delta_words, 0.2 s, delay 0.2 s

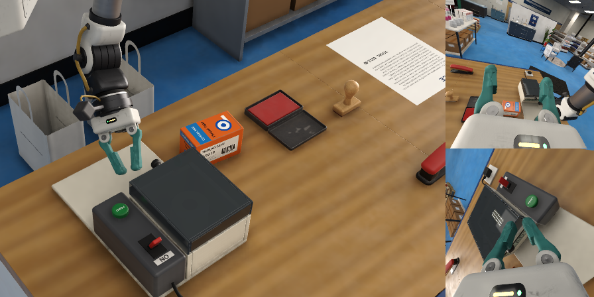R -101 824 788, 31 63 -71, -93 36 -8, 10. L 25 539 1106, 49 7 -87, -87 -5 -50, 72. Camera 951, 5 70 71, 100 -7 0

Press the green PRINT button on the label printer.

R left 13 down 1 near 26 tipaway 4 cw 15 tipright 8 close 9 L right 1
